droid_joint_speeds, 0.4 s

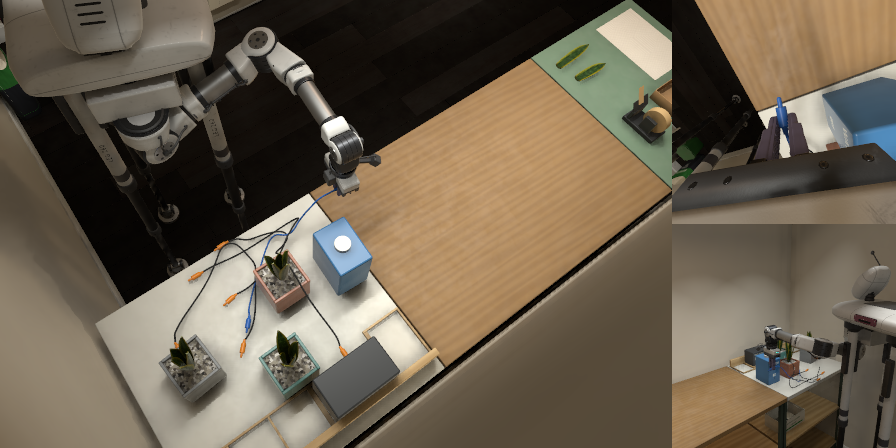R joints -115 105 87 102 74 94 -87, 457 434 166, -7 -1 -100, 99 15 -7, 13. Torso joints 662. Base. Camera 1112 162 1465, -39 16 -91, 31 95 4

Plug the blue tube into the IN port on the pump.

[0.07, -0.19, 0.13, -0.55, -0.13, 0.06, 0.14, 1.00, 0.000, 0.000, 0.000, 0.000]
